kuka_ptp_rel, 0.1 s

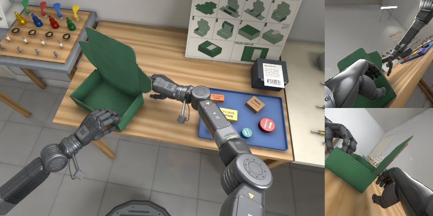R joints 64 26 -73 48 -23 46 80, 636 -67 846, 25 62 -74, 28 69 67, 30, tips 15 24 124, 21 69 126, 4 69 125, -12 69 122, -28 72 109. L joints 20 37 -42 107 62 -5 -23, 488 44 862, 55 -57 -62, -43 44 -79, 35, tips 14 -22 125, 22 -72 125, 4 -72 125, -12 -73 121, -28 -75 109. Torso joints 270. Base. Camera 213 -151 1528, 46 3 -89, 4 -100 -1

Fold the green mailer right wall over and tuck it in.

R: PTP_REL {A1 -0.16, A2 0.31, A3 -0.09, A4 1.00, A5 -0.06, A6 -0.67, A7 0.17}
L: PTP_REL {A1 -0.10, A2 -0.08, A3 0.27, A4 0.15, A5 -0.16, A6 -0.27, A7 0.11}
L: GRIP(20.9)
